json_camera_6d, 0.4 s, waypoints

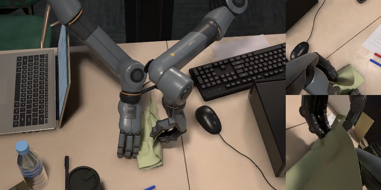R -40 136 1371, -16 62 77, 4 79 -62, 96, tips 17 -10 122, 29 106 123, 6 107 125, -18 107 121. L 47 120 1292, -64 51 58, -77 -31 -56, 19, tips 17 -30 123, 25 -65 124, 6 -65 125, -14 -65 121. Camera 1202, 0 -59 -81
{"right": {"position": [-0.040, 0.136, 1.371], "rotation": [0.986, 0.065, 0.152, 0.043, 0.785, -0.618], "gripper": 0.096, "thumb": [0.017, -0.010, 0.122], "index": [0.029, 0.106, 0.123], "middle": [0.006, 0.107, 0.125], "ring": [-0.018, 0.107, 0.121]}, "left": {"position": [0.047, 0.120, 1.292], "rotation": [0.100, 0.803, -0.587, -0.766, -0.315, -0.561], "gripper": 0.019, "thumb": [0.017, -0.030, 0.123], "index": [0.025, -0.065, 0.124], "middle": [0.006, -0.065, 0.125], "ring": [-0.014, -0.065, 0.121]}}

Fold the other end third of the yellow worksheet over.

{"right": {"position": [-0.040, 0.138, 1.374], "rotation": [0.985, 0.071, 0.156, 0.043, 0.781, -0.623], "gripper": 0.096, "thumb": [0.017, -0.008, 0.122], "index": [0.029, 0.107, 0.124], "middle": [0.006, 0.107, 0.125], "ring": [-0.018, 0.108, 0.121]}, "left": {"position": [0.047, 0.119, 1.290], "rotation": [0.100, 0.805, -0.585, -0.745, -0.329, -0.580], "gripper": 0.024, "thumb": [0.017, -0.026, 0.123], "index": [0.025, -0.068, 0.124], "middle": [0.006, -0.068, 0.125], "ring": [-0.014, -0.068, 0.121]}}
